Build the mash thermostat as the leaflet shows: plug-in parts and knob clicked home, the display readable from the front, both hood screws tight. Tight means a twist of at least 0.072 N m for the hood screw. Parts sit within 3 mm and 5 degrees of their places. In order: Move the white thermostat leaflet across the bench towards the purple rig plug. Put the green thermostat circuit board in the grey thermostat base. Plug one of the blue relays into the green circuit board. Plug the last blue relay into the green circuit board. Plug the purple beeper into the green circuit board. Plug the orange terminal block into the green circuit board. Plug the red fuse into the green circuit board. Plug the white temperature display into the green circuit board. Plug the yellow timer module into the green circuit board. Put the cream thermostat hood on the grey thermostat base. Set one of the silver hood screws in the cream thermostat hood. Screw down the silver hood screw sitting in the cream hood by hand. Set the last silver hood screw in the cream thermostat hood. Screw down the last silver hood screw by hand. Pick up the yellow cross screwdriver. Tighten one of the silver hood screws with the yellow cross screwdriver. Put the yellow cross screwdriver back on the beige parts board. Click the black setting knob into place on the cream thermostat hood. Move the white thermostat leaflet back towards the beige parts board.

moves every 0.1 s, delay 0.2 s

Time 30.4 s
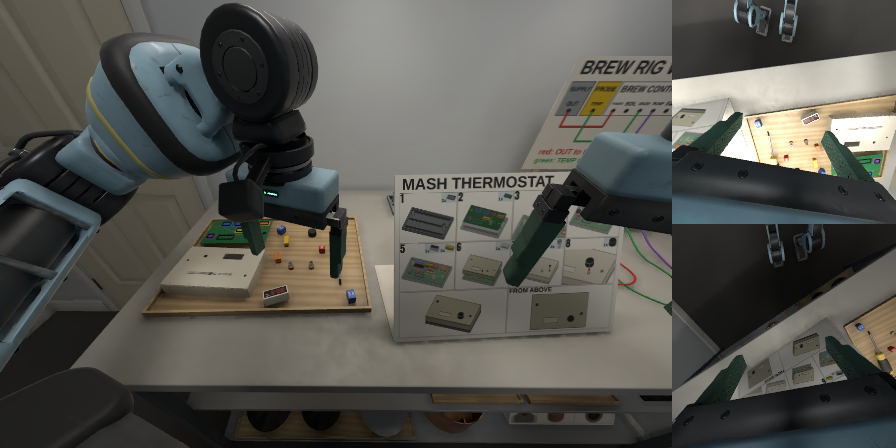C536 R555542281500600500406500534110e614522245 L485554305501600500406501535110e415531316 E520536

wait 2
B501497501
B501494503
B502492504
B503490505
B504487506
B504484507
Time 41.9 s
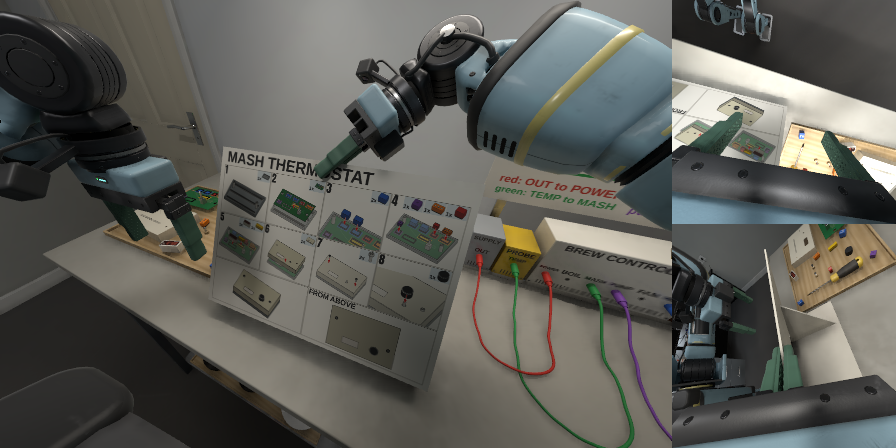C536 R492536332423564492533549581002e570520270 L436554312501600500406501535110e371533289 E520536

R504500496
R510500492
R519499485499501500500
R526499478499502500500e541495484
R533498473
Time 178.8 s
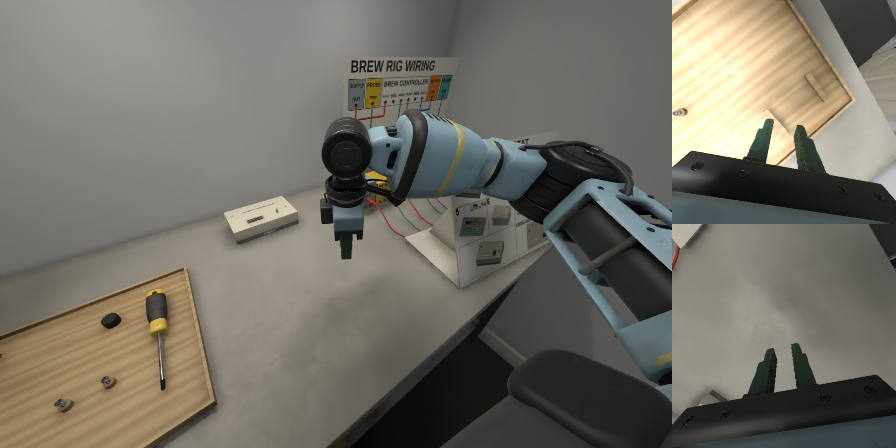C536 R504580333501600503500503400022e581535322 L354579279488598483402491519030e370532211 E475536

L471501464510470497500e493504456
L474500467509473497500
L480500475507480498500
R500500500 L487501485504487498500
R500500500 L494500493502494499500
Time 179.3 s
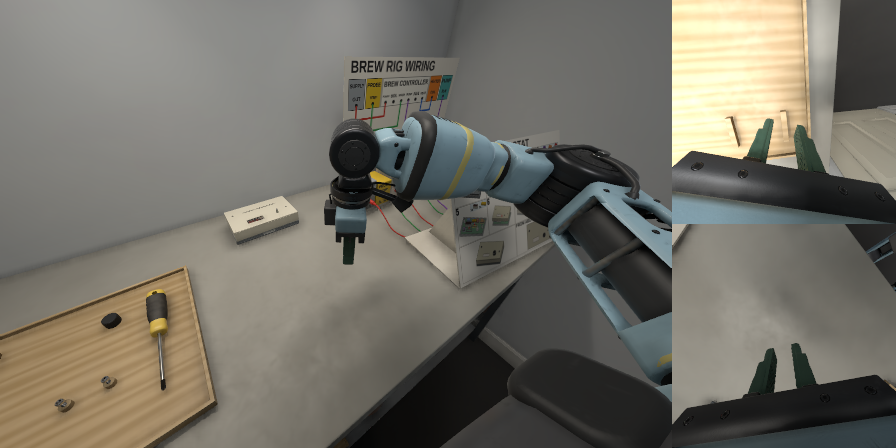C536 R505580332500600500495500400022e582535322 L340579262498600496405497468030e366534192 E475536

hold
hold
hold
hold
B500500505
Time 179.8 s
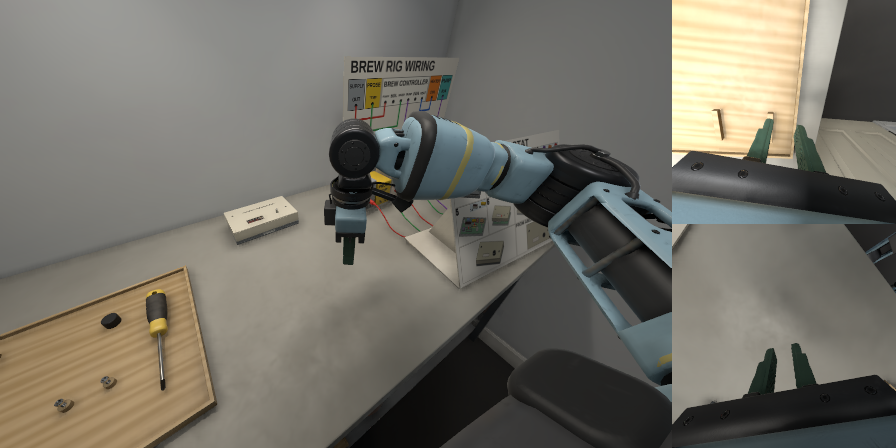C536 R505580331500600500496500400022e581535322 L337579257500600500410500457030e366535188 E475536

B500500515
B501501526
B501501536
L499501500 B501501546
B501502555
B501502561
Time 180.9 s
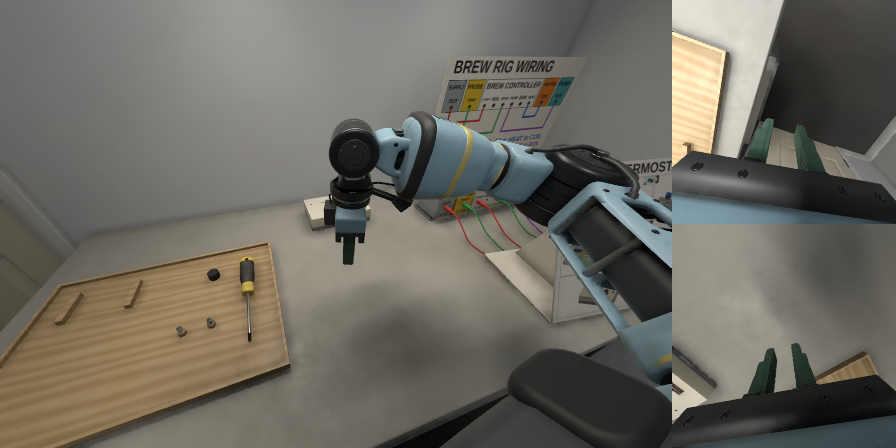C536 R505580331500600500496500400022e581535322 L337579257500600500409500458030e366535188 E475536

B502502581
B501502579
B501503574
B501502570
B501502564
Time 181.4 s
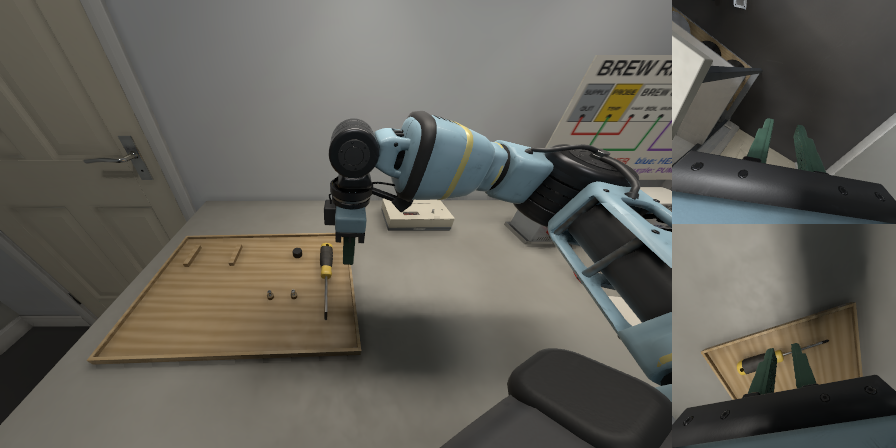C536 R505580331500600500496500400022e582535322 L337579258500600500409500458030e366535187 E475536

B501501556
B501501547
B501501538
B501501529
B500501518
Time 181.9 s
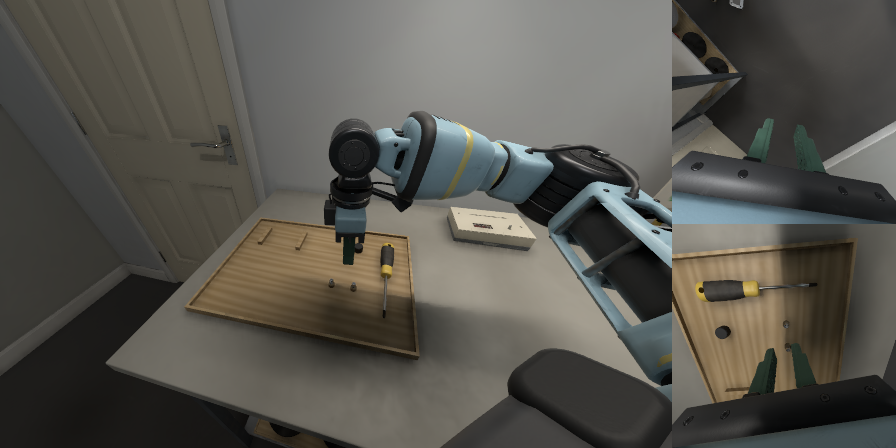C536 R505580331500600500495500400022e581535322 L337579258500600500409500458030e366535188 E475536

hold
hold
hold
hold
hold
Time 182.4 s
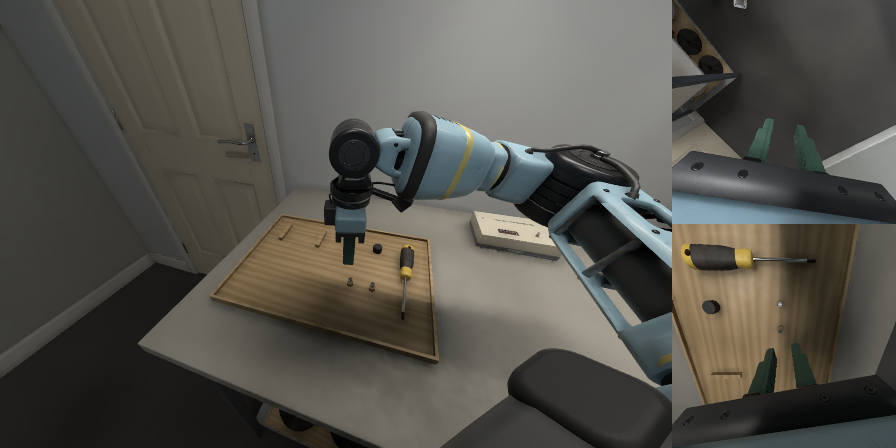C536 R505580331500600500496500400022e581535322 L337579258500600500409500458030e366535188 E475536

hold
R502507501500491500500
R503515503500481500500
R504523504500476500500
R504525503500477500500
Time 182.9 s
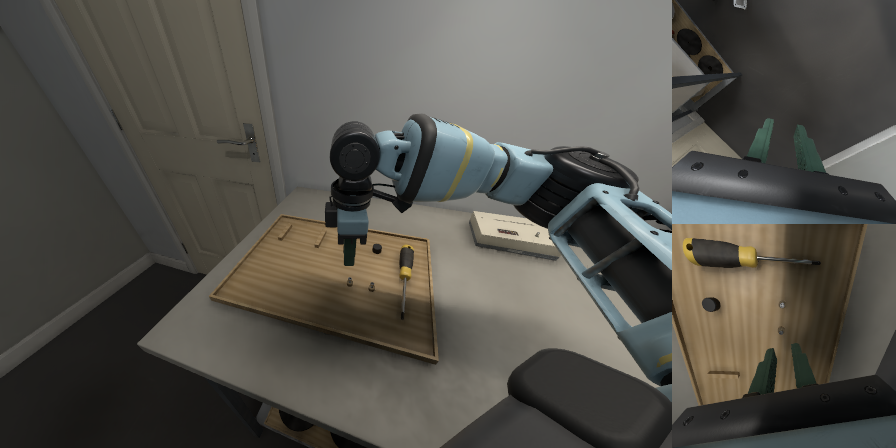C536 R505583332500600500509500400022e582537322 L337579258500600500409500458030e366535188 E475536

R503522502500486500500
R501515500
R500508500501499500500
R500502500
hold
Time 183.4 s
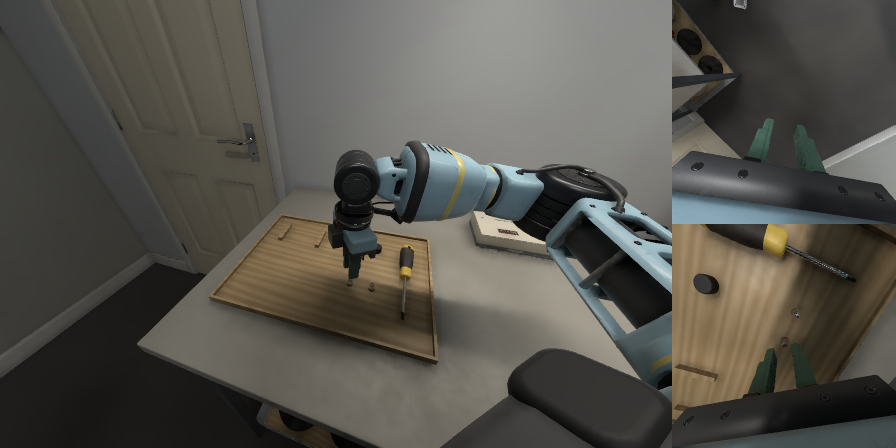C536 R506593333500600500531500405022e583542322 L337579258500600500409500458030e366535188 E475536

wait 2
R499506500499500500496
R499513499
R500515499e500502500
R500511500e500501500
R500505500
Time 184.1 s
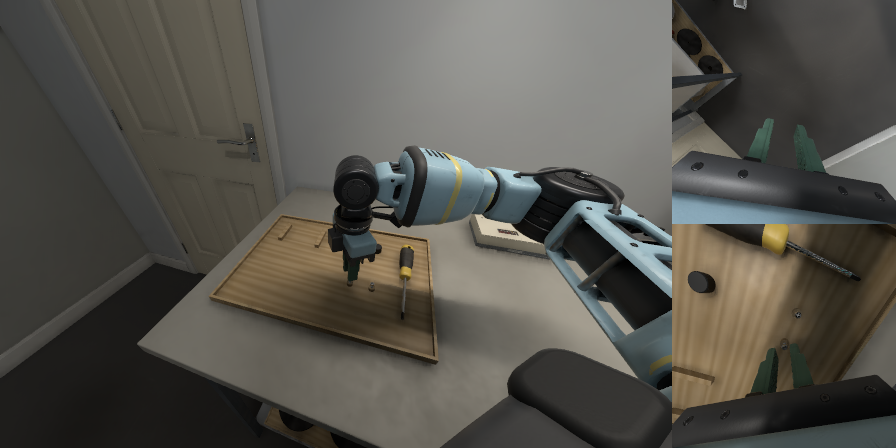C536 R506596332500600499531499405018e583543322 L337579258500600500409500458030e366535188 E475536

hold
hold
R500500500500500500482
hold
hold
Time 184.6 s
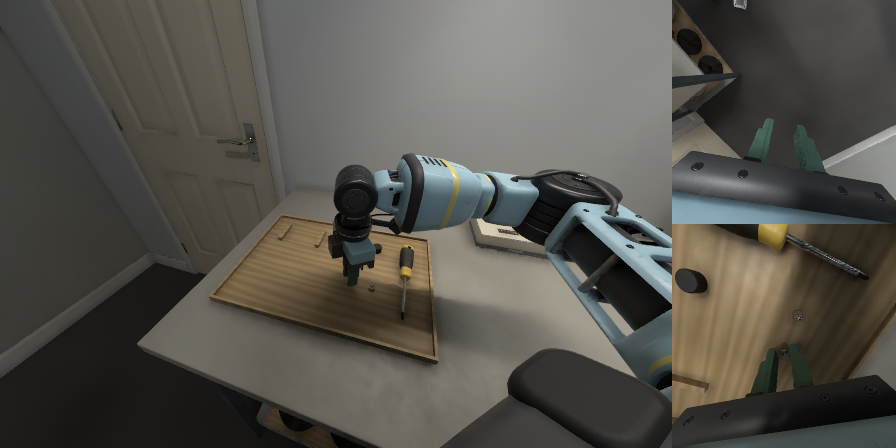C536 R506598332500600500531500405018e584544322 L337579258500600500409500458030e366535188 E475536

hold
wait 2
R500488500
R500475500
R501465500
R504464502
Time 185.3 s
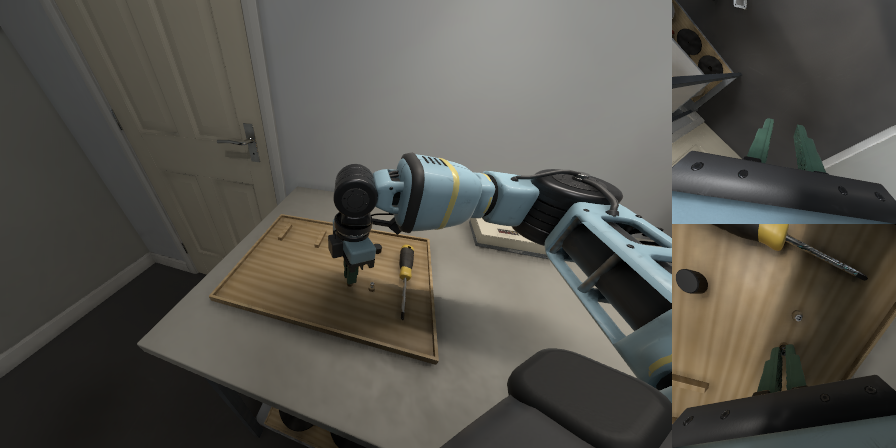C536 R506595332500600500531500405007e584542322 L337579258500600500409500458030e366535188 E475536

R516470508500498500500
R529480515500495500500e524490492
R543490523500493501500
R552497528500492500500
R557501530500492500500
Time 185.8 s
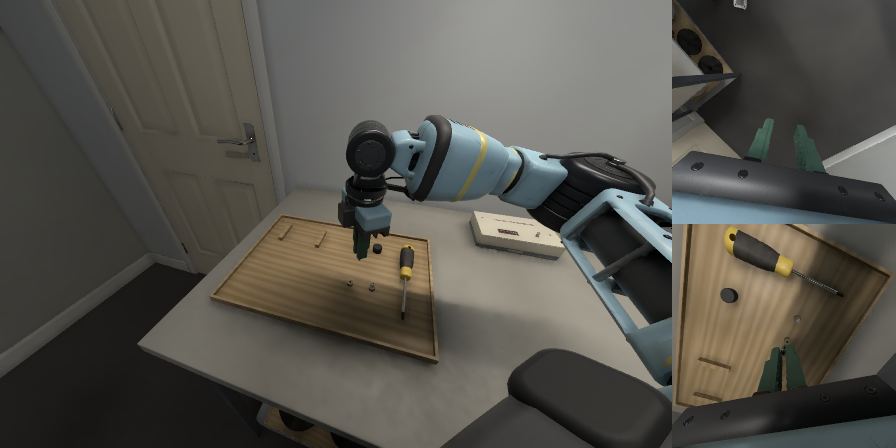C536 R515580337500600500535500407007e593537319 L337580258500600500409500458030e366535188 E475536

R556501530500492500500
R555500530501492500500
R556500530501491499500e526501484
R556500530500491499500e521498486
R556500531500491500500
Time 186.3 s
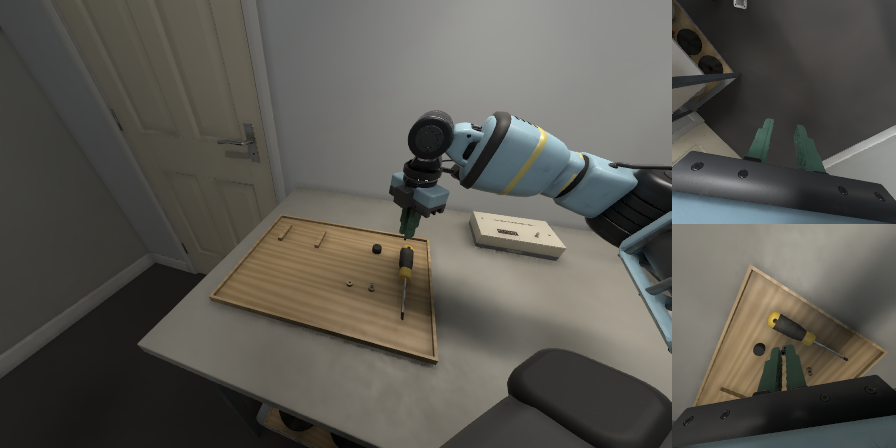C536 R545580354499600500549500413007e610540310 L337580258500600500409500458030e366536188 E475536

R556500530501491500500
R556500530501492500500
R556500530501492500500
R556500530501491500500
R555500530501491499500e496496504
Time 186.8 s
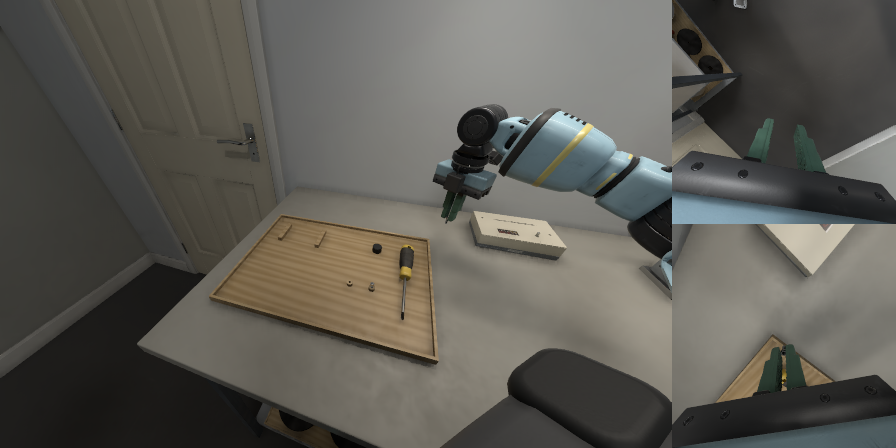C536 R572580368499600499561500421007e616540306 L337579258500600500409500458030e366535188 E475536

R553501530501492499500e490494508
R544504525501493499500
R532509518501495499500
R517512511501497499500
R505514505
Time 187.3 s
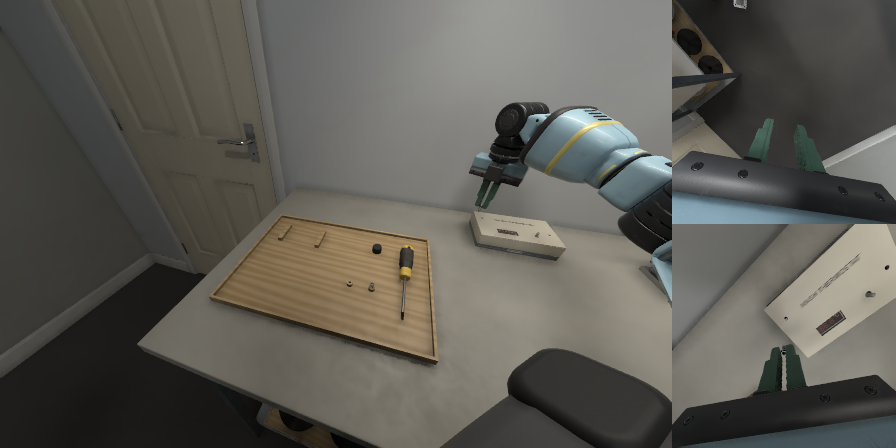C536 R602581384500600499573500432007e611539309 L337579258500600500409500458030e366535188 E475536

R499510502
hold
hold
hold
hold
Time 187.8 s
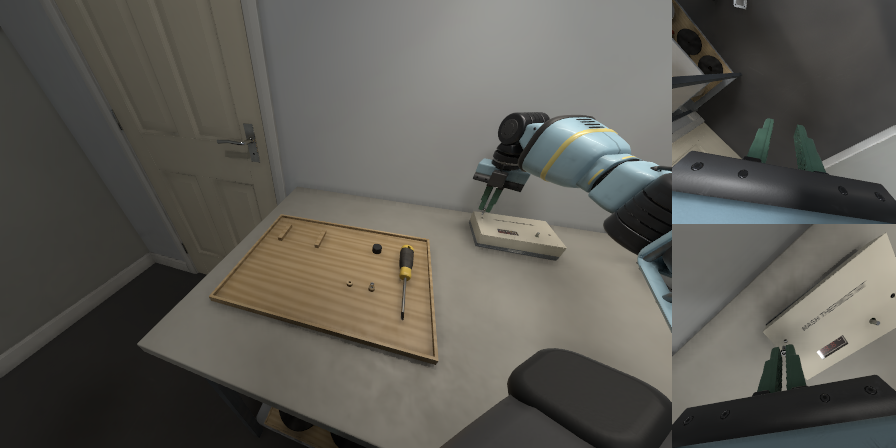C536 R605586386500600500574500433007e611540310 L337579258500600500409500458030e366535188 E475536

R502504500
R504507500501500500500
R504508500
R502507500
R500507500
R500505500
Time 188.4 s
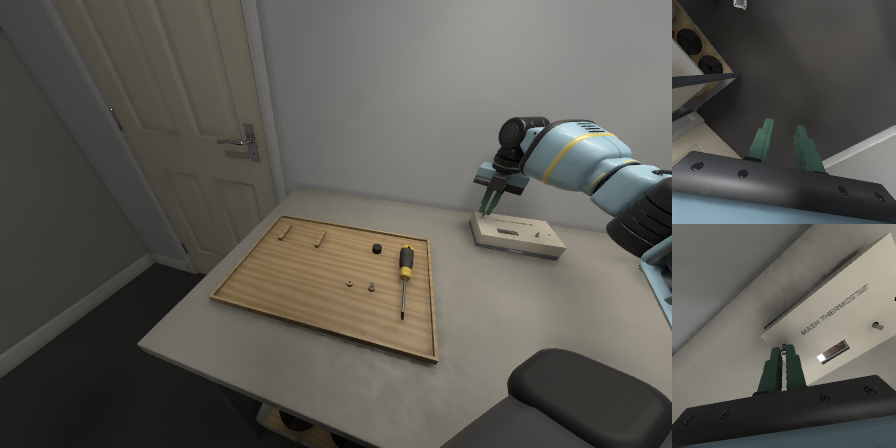C536 R606589386500600501574500433007e612542309 L337579258500600500409500458030e366535188 E475536

R500503500
hold
hold
R500501501
R500499501
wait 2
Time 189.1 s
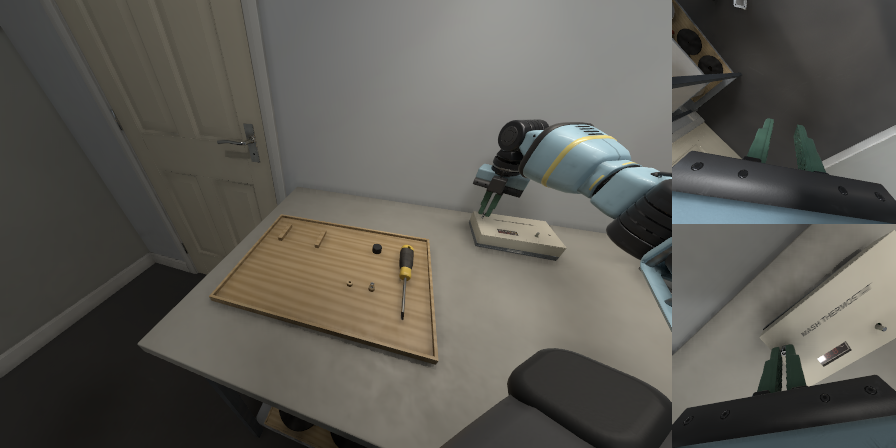C536 R606589387500600500574500433007e612542309 L337579258500600500409500458030e366535188 E475536

R500499500
hold
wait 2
R501500500
R501501500
R501503500
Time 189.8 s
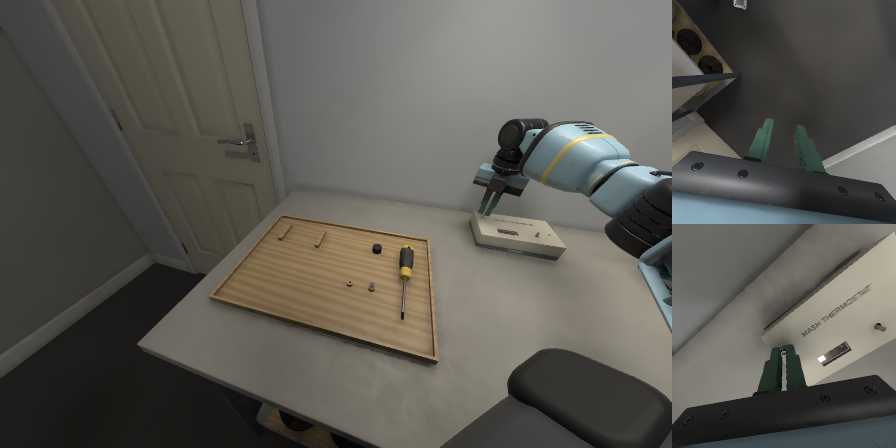C536 R606589387500600501574500433007e611542309 L337579258500600500409500458030e366535188 E475536

R500504500
R500503500
hold
hold
hold
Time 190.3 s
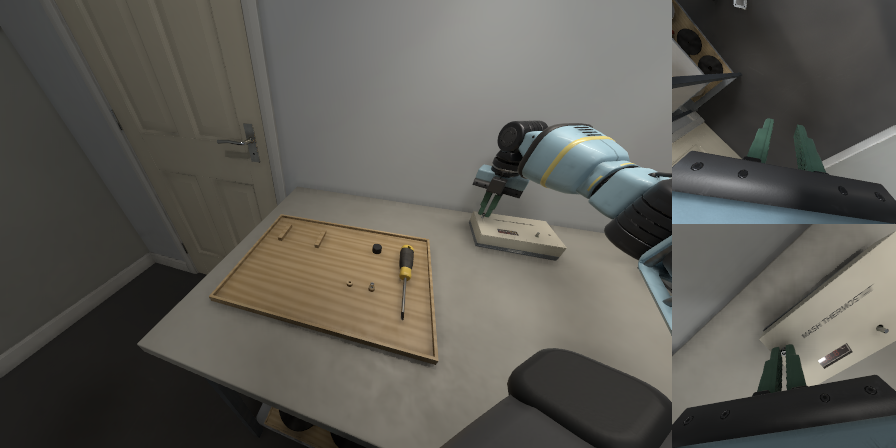C536 R606590387500600500574500433007e612542309 L337579258500600500409500458030e366535188 E475536

R500502500
R500504500
R500505500
R500504500500503501500
R500503500499522501500
R500502500499543500500
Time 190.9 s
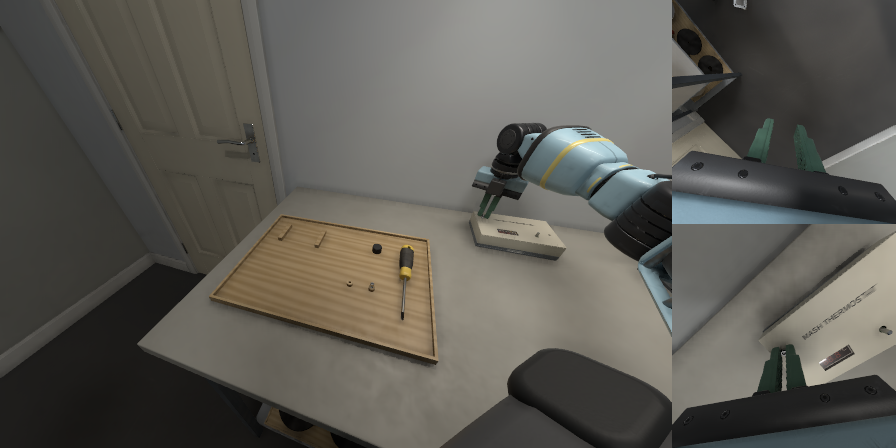C536 R606592387500600501574500433007e612543309 L337579258500600500409500458030e366535188 E475536

R500502500499554500500e501498499
R500502500499556501500
R500502499499555501500
R500502500499556501500
R500502500498556501500
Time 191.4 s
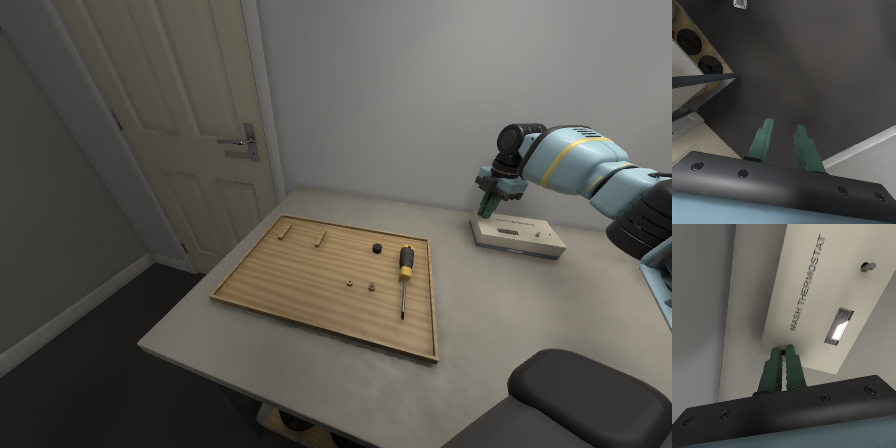C536 R606591387500600501511501401007e612542309 L337579257500600500409500458030e366535188 E475536

R500502500498556501500
R500502500499556500500e500499501
R500502500499556500500
R500502499499556501500
R500502499499555501500
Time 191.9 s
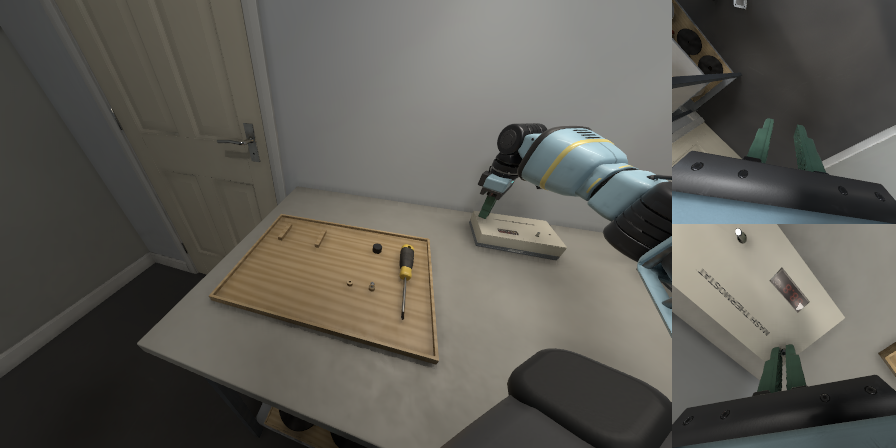C536 R606592387500600501415500447007e612543309 L337579258500600500409500458030e366535188 E475536

R500502500498555501500e498498501
R500502500498556501500
R500501500499556501500
R500501500499556501500
R500501499499555501500
